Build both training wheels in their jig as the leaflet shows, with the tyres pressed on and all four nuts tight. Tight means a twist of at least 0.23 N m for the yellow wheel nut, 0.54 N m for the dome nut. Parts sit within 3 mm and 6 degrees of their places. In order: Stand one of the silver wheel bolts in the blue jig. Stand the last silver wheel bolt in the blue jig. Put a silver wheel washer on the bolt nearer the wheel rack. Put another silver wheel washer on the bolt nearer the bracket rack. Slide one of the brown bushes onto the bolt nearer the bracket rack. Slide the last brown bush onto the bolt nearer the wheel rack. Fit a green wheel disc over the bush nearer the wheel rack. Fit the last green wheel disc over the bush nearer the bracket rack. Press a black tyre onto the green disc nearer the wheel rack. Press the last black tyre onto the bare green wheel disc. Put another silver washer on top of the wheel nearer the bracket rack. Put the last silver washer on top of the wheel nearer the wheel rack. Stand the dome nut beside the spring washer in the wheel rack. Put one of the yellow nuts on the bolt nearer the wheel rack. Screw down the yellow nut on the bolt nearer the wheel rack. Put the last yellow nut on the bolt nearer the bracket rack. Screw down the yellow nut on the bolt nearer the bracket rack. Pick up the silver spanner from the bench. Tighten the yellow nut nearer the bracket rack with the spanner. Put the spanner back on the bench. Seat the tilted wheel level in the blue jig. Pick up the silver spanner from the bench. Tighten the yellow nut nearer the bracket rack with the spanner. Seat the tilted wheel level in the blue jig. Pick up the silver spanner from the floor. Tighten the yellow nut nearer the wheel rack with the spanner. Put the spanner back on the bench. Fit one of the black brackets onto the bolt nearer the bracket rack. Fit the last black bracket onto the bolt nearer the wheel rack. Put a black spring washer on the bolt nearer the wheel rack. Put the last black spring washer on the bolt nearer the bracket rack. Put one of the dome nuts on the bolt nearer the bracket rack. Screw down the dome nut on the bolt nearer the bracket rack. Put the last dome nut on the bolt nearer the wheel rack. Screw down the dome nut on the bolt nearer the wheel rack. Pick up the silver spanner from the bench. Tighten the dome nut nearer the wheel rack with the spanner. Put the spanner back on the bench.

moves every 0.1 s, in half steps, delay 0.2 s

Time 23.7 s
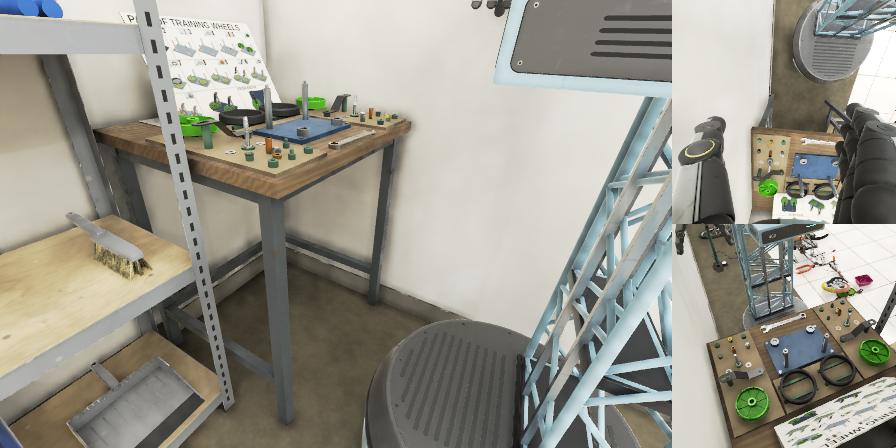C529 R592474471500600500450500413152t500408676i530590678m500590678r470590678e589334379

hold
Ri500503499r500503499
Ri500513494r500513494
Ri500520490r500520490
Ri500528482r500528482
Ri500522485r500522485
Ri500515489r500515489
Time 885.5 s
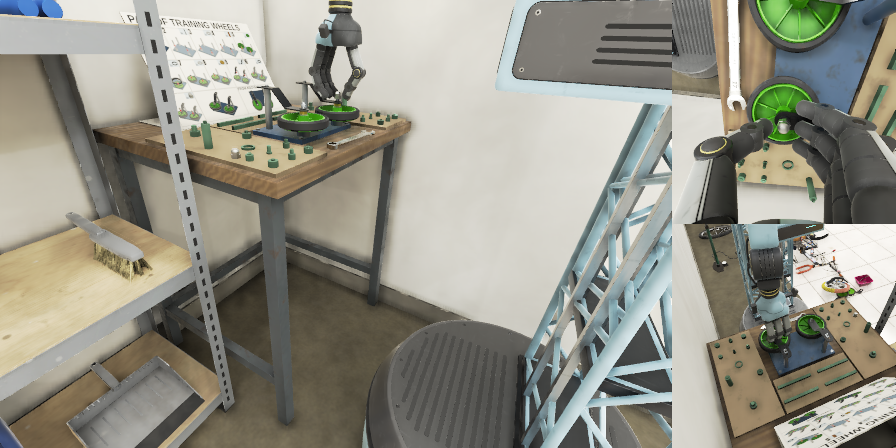C529 R504525490500600501405500530029t500473676i530524678m500525678r470524678e551363438

R500502500498390500500
R502500500498390500500
R502500500500390500500
R500500500500390502500e552516535
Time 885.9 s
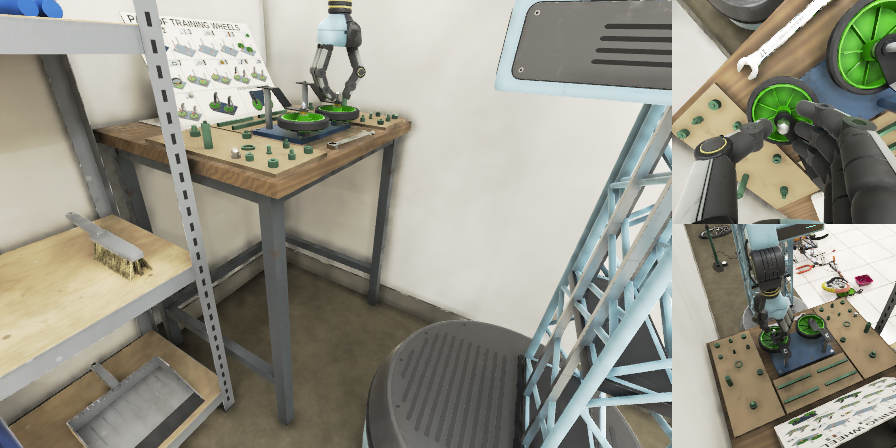C529 R504525489500600500411500454029t500473676i530524678m500525678r470524678e560365445

R498500498500392500500
R500500500500394500500
R498500500500394500500
R502502500500396500500
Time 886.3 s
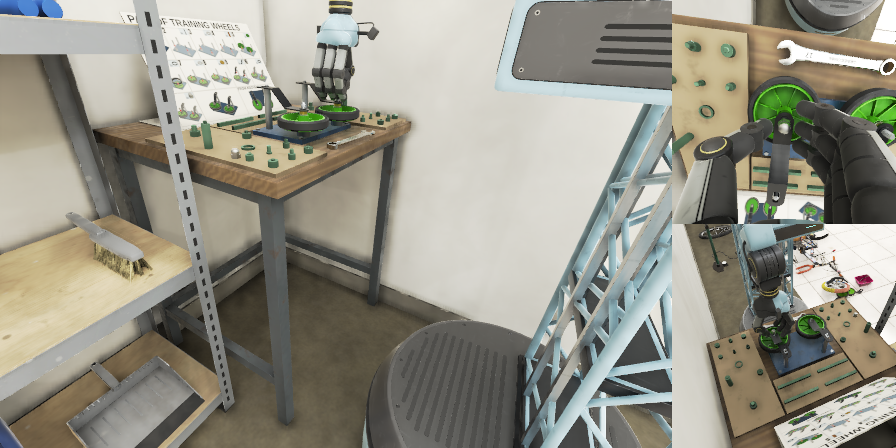C529 R504525489500600501468501405029t500473676i530524678m500525678r470524678e570368451

R502500500500396500500e552528537
R500500500498402500500
R498500500500436502500
R498502500500474502500
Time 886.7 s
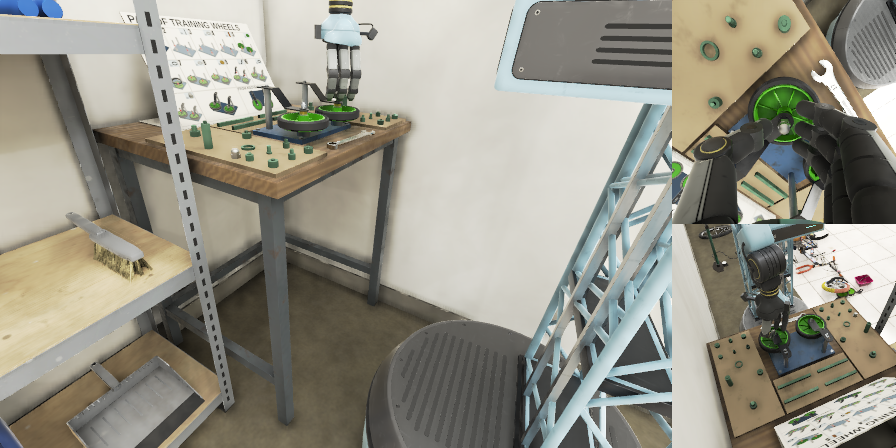C529 R504525489500600500540500408029t500473676i530524678m500525678r470524678e580374458

hold
Rt500502500i500499500r500499500
R502500502t500505500i500496500m500496500r500496500
R502500500t500505500
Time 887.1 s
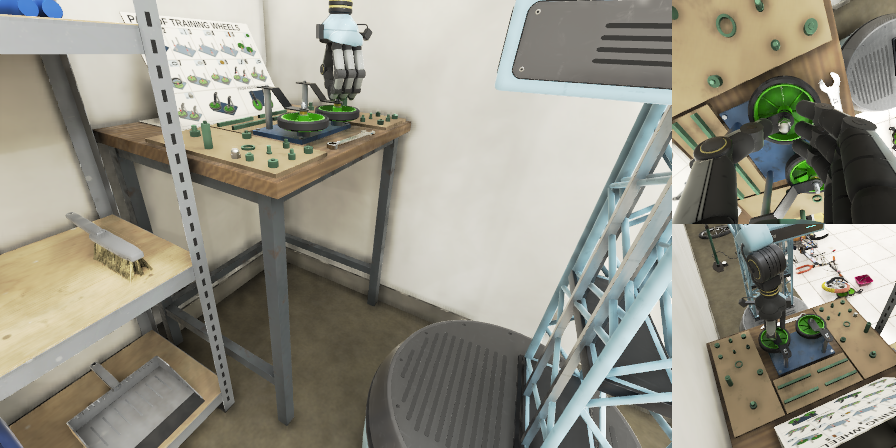C529 R504525489499600500550500414029t500473676i530524678m500525678r470524678e581375459

Rt500505500i500496500r500496500
Rt500505500i500496500m500496500r500496500
Rt500505500i500496500m500496500r500496500
Rt500505500i500496500r500496500
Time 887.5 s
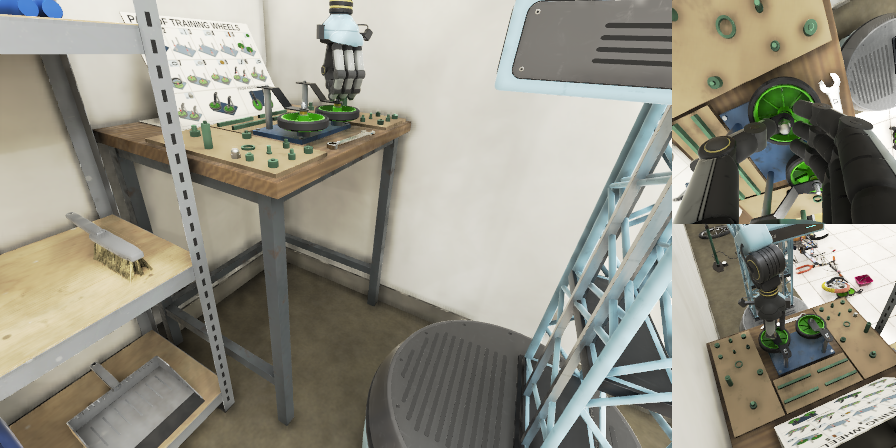C529 R504525489499600500550500413019t500479676i530519678m500521678r470519678e581375459

Rt500505500i500495500m500500501r500496500
Rt500500499m500501500r500496500
Rt500499500i500495500r500496500
R500502498i500495500r500496500
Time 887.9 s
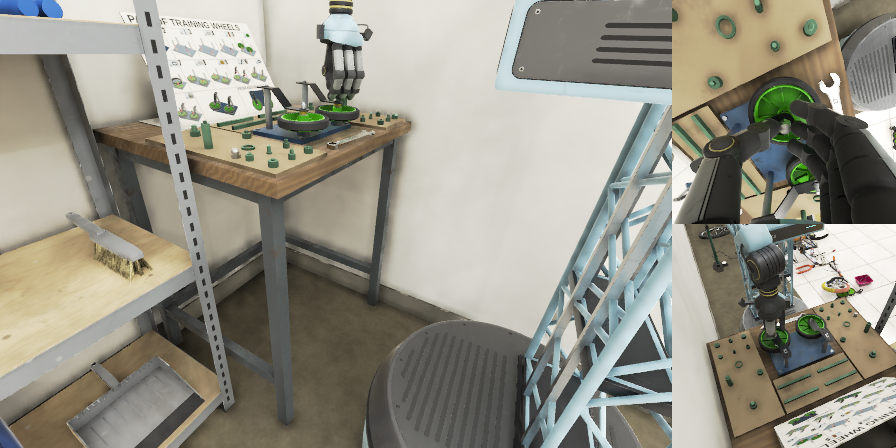C529 R504525489499600500550500413015t500482676i530514678m500520678r470515678e581375459

Ri500495500r500496500
R500502500i500495500r500496500
R500502500r500495500
R500502500500508500500t500503499i500500499m500499500r500501500
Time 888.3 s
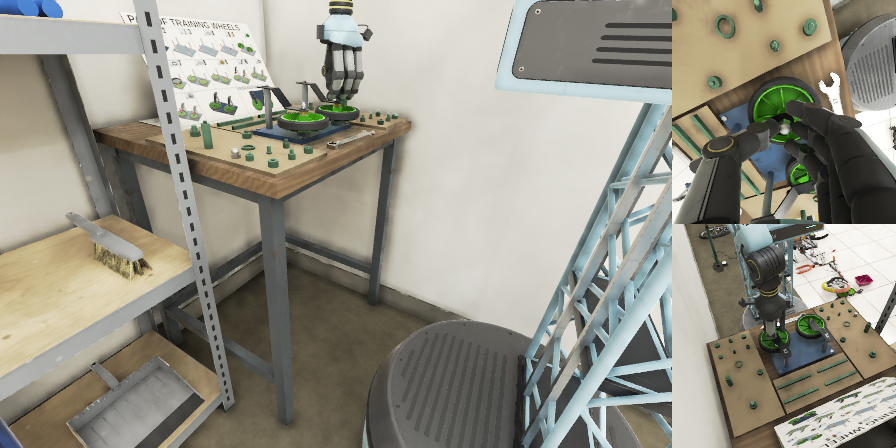C529 R504526489499600500550500413016t500481676i530509678m500520678r470510678e581375459

R500502500500542500500t500505498i500500499m500498499r500500499
R500500500500578500500t500508497i500499499m500496499r500500499
R498498500500600500500
R500498500500604500500t500506498
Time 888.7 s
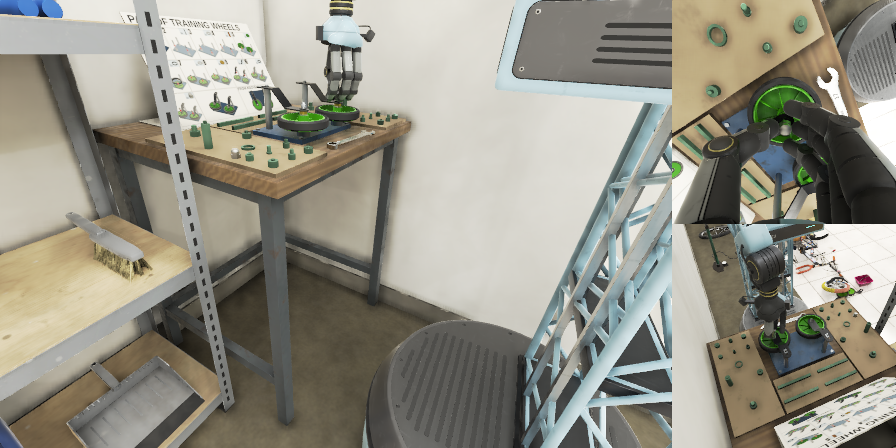C529 R504526489499600500525500403015t500482675i530508677m500521678r470509677e578373457

R500498500500604500500m500495499r500499500
R500498500500604500500i500499500m500494498
R500498500500604500500r500499500
R500500498500604500500
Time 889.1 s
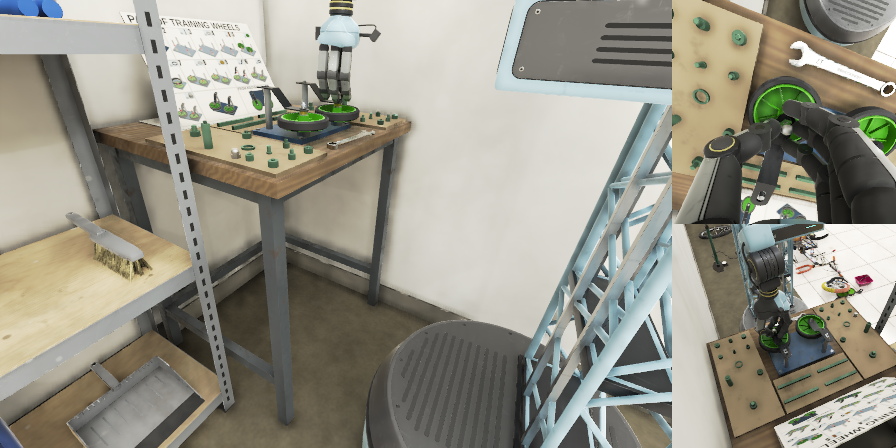C529 R504526489499600500453500412014t500484675i530506677m500521678r470508677e568368450

R498498498500604498500
R498498500498604498500
R498498500500604500500
R500498500500604500500
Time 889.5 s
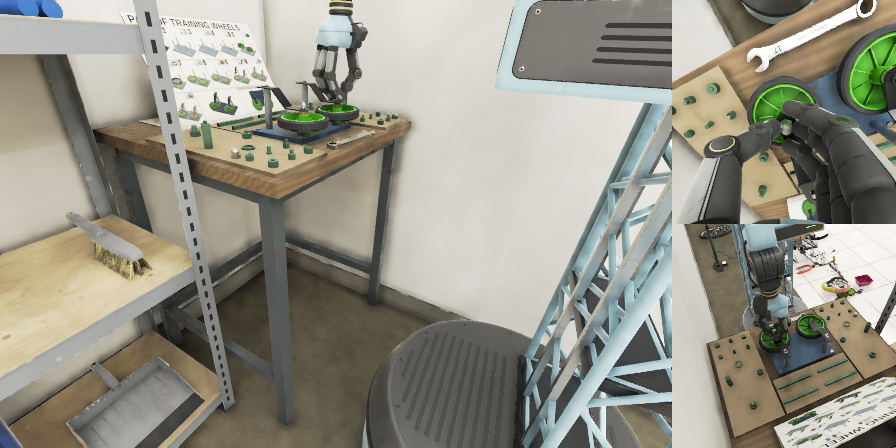C529 R504526489500600500406500467014t500484675i530506677m500521678r470508677e559365444

R500498498500604500500
R500500500500604500500
R500500502500604500500t500504499m500493498
R500498500500604500500
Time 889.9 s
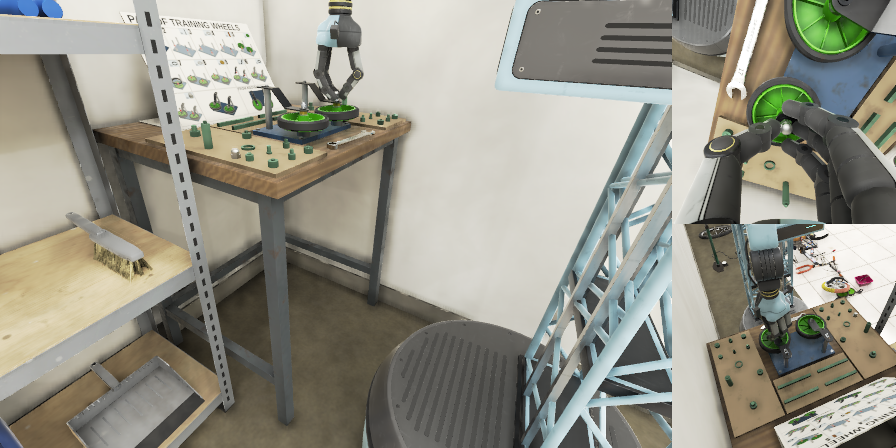C529 R504526489500600500408500539014t500484675i530506677m500521678r470508677e550364438

R500498502500604498500
R502500500500604498500r500499500
R500500500500604500500e464502474
R500500500500604500500
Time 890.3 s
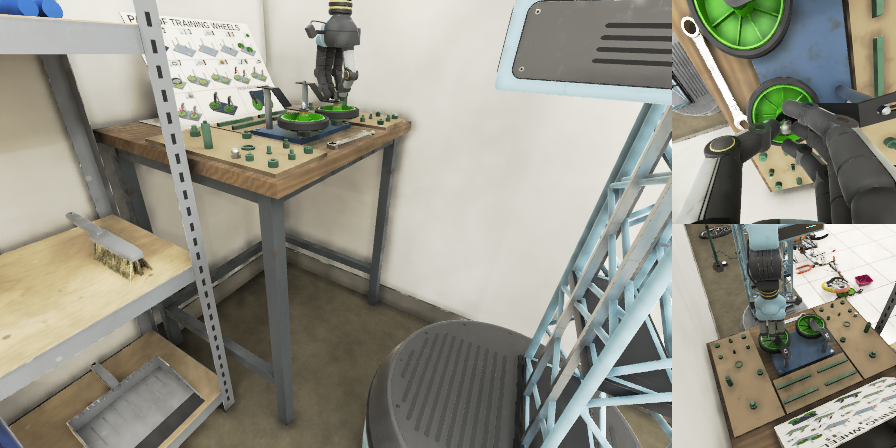C529 R504526490500600500458501591013t500484675i530506677m500520678r470508677e542363432

R500500500500604500500
R498500500500602498500
R500500500500604498500
R502500500500604498500
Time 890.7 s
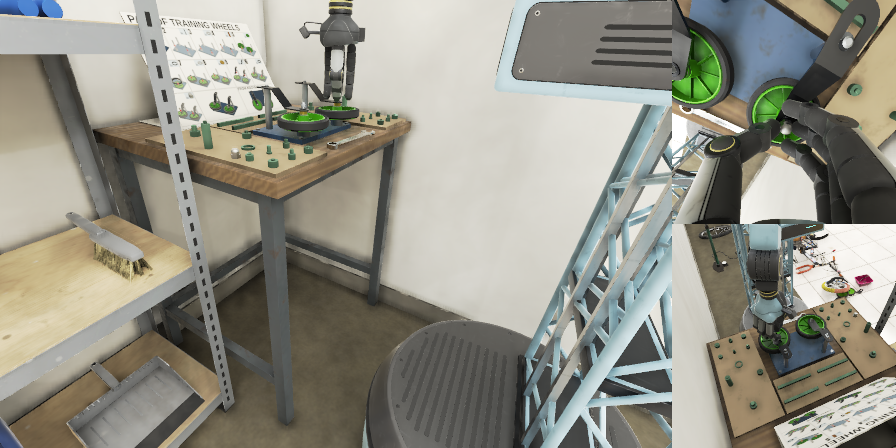C529 R504526489500600499530501595013t500484675i530506677m500520678r470507677e534364427

R502500500502604500500
R500498500502596500500
R500498500500562500500
R498500500500526498500
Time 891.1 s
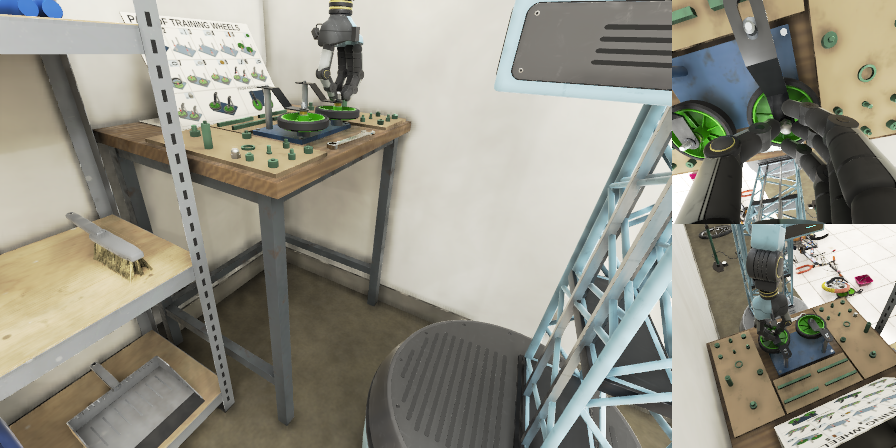C529 R504526489500600500586501551013t500484675i530506677m500520678r470507677e526366421

Ri500499500
Rt500503499i500500501m500494498r500501500
R500500500500498500500t500501500i500501501m500496499
hold
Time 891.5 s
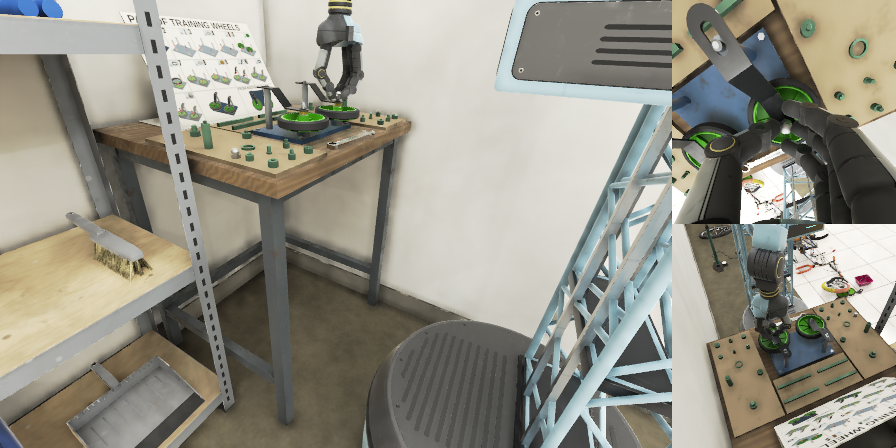C529 R504526489500600500591500541013t500484675i530506677m500520678r470507677e524366420

hold
R500500500500540500500
R500500500500582500500
R500502498500604500500e464514476
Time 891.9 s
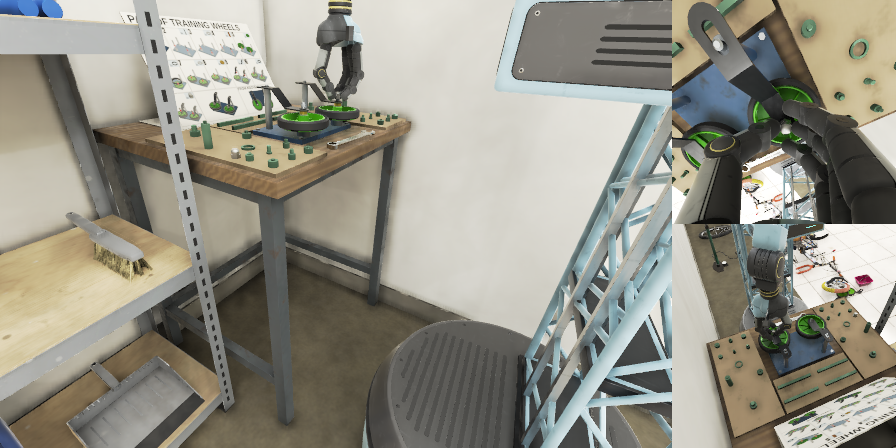C529 R504526489500600500594500533014t500483676i530506678m500520678r470508677e523367419

R502500500500604500500t500503499m500495498
R504500501500604500500i500500499
R500500500500604500500t500504498i500499499
R498500500500604500500t500505498r500499500
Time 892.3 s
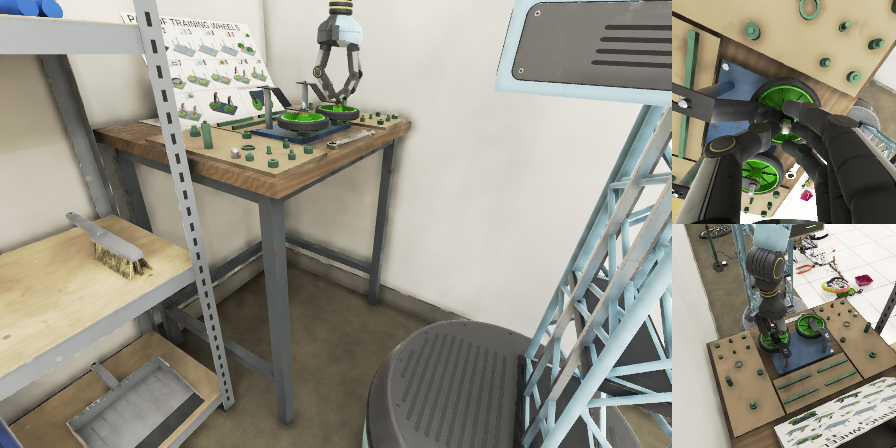C529 R504526489499600499592500461013t500483676i530506678m500520678r470508677e516370414

R500500500500598498500t500506498m500495499
R500500500500564498500i500499500m500494498
hold
hold
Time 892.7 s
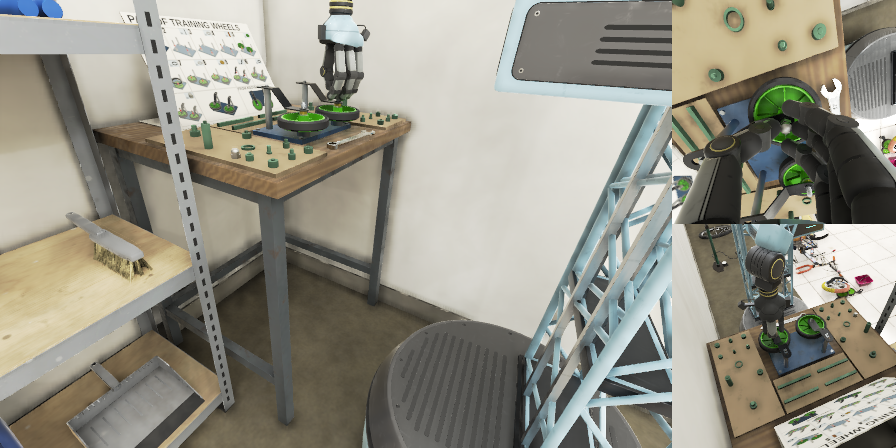C529 R504526489500600500551500414013t500484676i530506677m500520678r470507677e507374408

Rt500503499m500494498
R500500498500500500500t500501500i500501501m500495499r500501501
Ri500501500m500498499r500501500
Rt500501500i500500499m500501500r500499500
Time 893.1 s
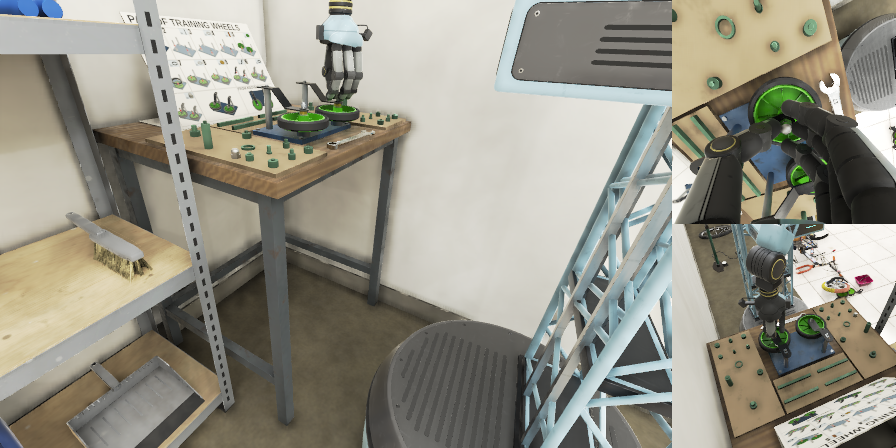C529 R504526489500600500550500413013t500484676i530505677m500520678r470507677e507374408

R500500500t500500499i500500499r500500499
Ri500501500m500501500r500501500
Rt500499500i500502501m500501500r500502500
R502500500t500499500i500502501m500501500
Rt500495500i500506500m500505500r500506500
Rt500490500i500513501m500508500r500513501
Rt500488500i500516501m500508500r500514501
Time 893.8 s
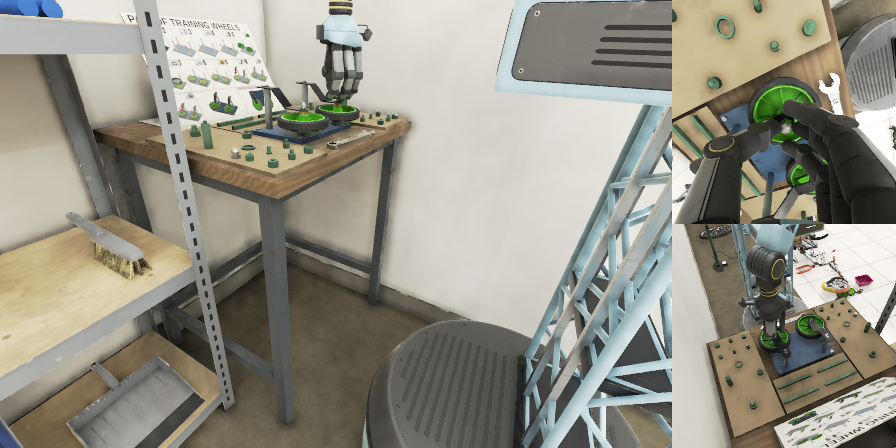C529 R504526489500600500550500413017t500482676i530507677m500522678r470509677e507374408

Rt500493500i500513501m500505500r500511501
Rt500498500m500501500r500506500
Rt500501500m500498500r500503500
R498500500
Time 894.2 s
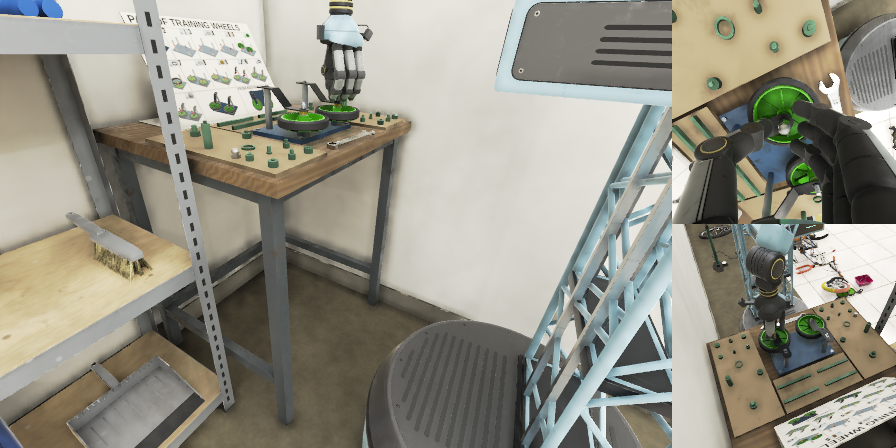C529 R504526489500600500550500413035t500472676i530522678m500530678r470522678e507374408

R498498500i500501500m500497500
Rm500497500
Rm500497500
R500498500500478500500
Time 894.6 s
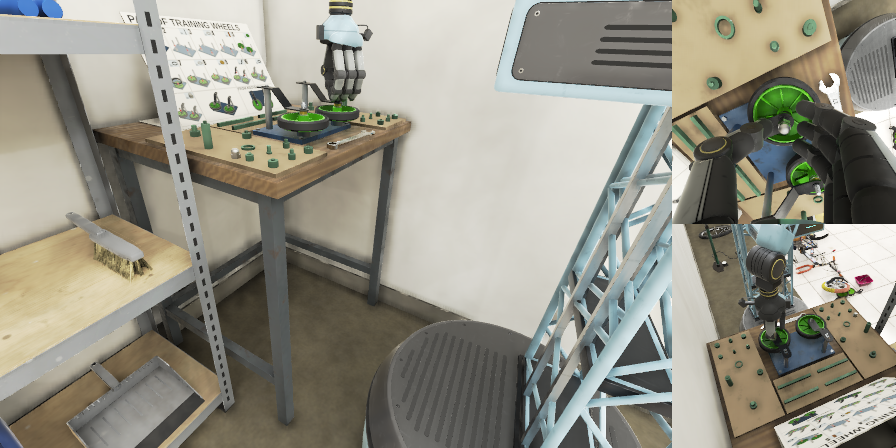C529 R504525489500600500550500413031t500473676i530524678m500527678r470524678e507374408

R500498500500438500500
R500500500500406500500
R502500500500396500500
R500500500500394500500
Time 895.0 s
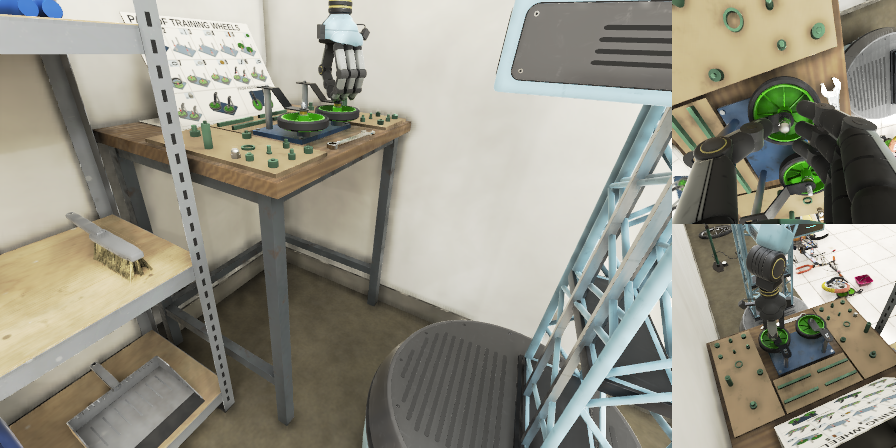C529 R504525489500600500571500430029t500473676i530525678m500525678r470524678e512371411

R500498500500392500500
R500498502500390502500
R500500500498390502500
R500500500500390500500
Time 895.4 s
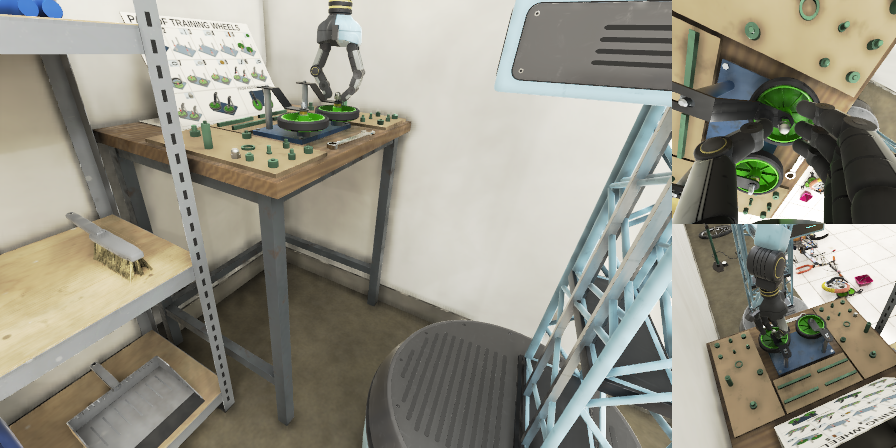C529 R504525489500600500600500499029t500473676i530525678m500525678r470524678e521367417

R500500500500390500500
R500500498500390500500
R502498500500390500500
R502498500500390500500
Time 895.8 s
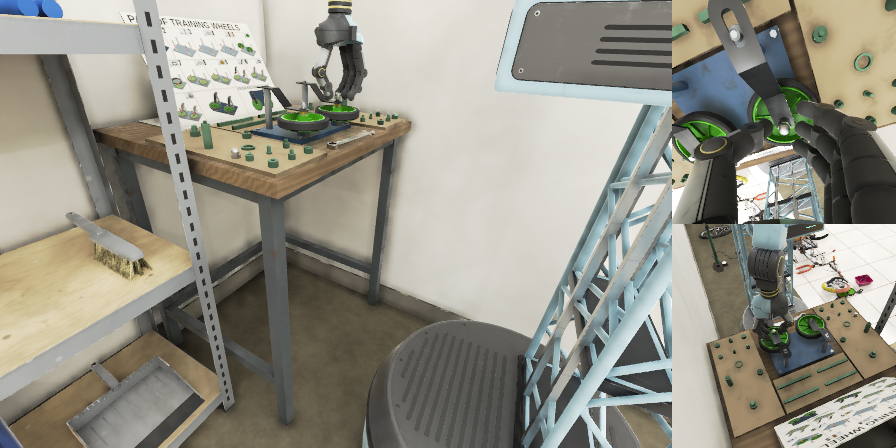C529 R504525489501600500572500570029t500473676i530525678m500525678r470524678e529365423

R502500500498390500500
R500502500498390500500
R498500500498390502500
R498498498500390502500
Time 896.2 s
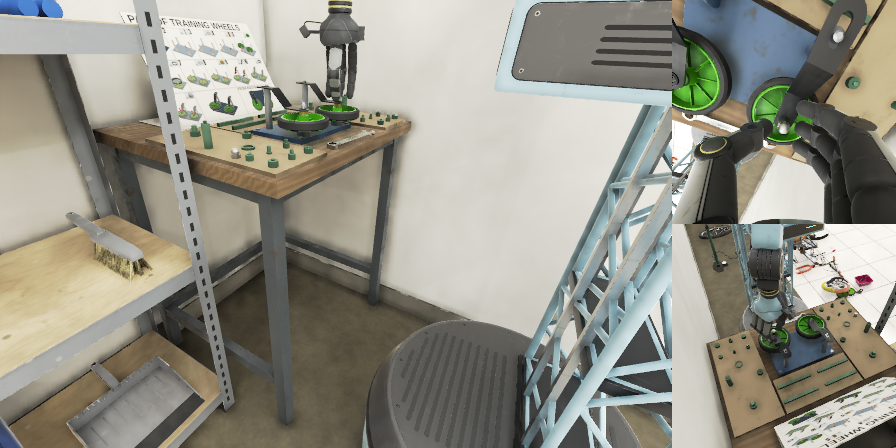C529 R505525489501600500501500600029t500473676i530525678m500525678r470524678e538364429

R502498500500390500500
R500500500500390500500
R500500500500390500500
R500500500500390500500
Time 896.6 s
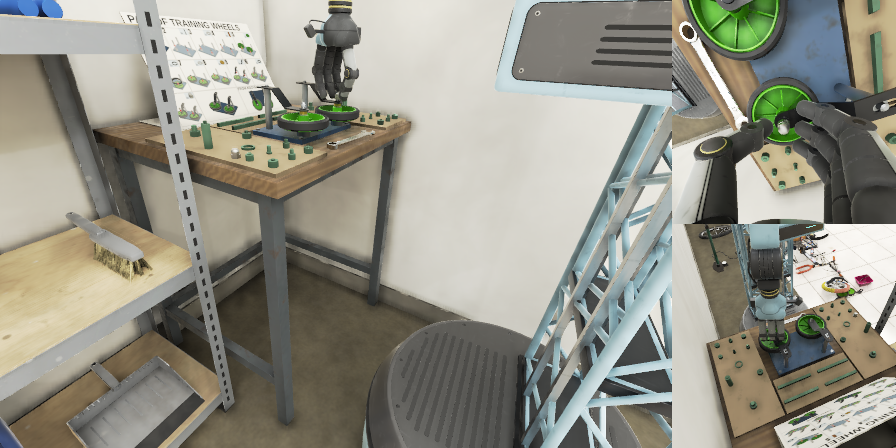C529 R504525489501600501430500572029t500473676i530525678m500525678r470524678e547363435

R500500500498390500500e552508537
R500500500498390500500
R502500502500390500500
R500500500500390502500
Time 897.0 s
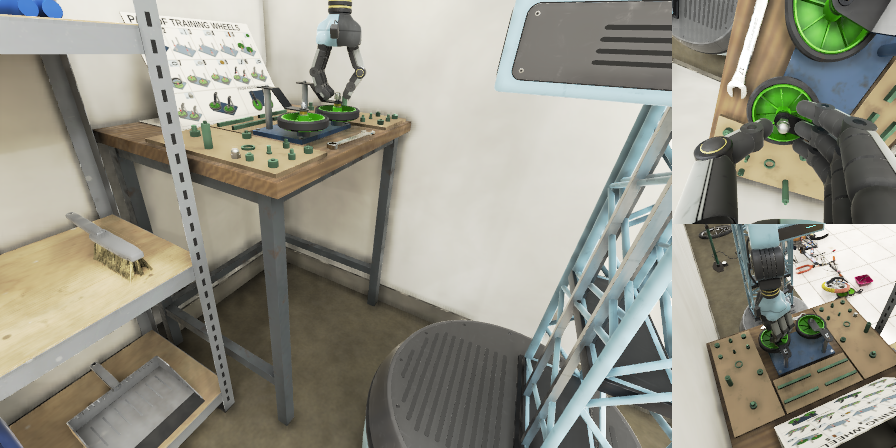C529 R504525489501600501400501501029t500473676i530525678m500525678r470524678e556364441

R498500498500390502500
R502500500500390500500
R502500500500392500500
R500502500500394500500
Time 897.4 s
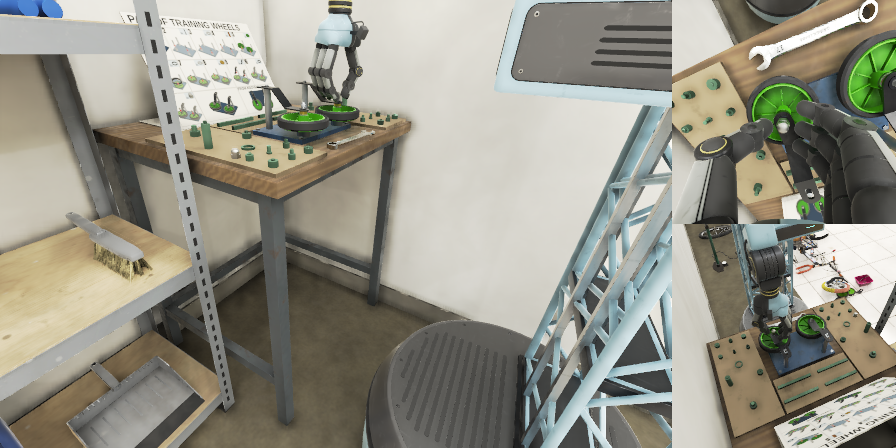C529 R504525489500600501428500430029t500473676i530525678m500525678r470524678e566367448

R500500500500396500500
R500500498500394500500
R500500500500394500500
R500502500498402500500
